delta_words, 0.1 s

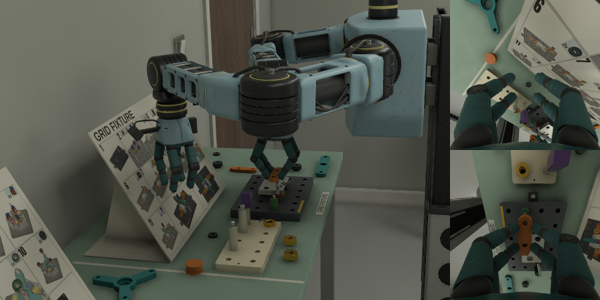R 93 494 1389, 1 100 1, -97 0 25, 16, tips 19 -16 130, 19 17 130, -19 16 130, -19 -17 130. L -117 446 1226, 0 100 0, -45 0 89, 29, tips 19 23 131, 19 -23 131, -19 -22 131, -19 22 131. Base. Camera 596, -1 30 95, 100 5 0

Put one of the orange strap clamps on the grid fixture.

R down 5 near 1 tipaway 0 close 15t500513495i500479491m500480491r500520492 L right 0 close 1t500500500i500501500m500500500r500499500 B500500500
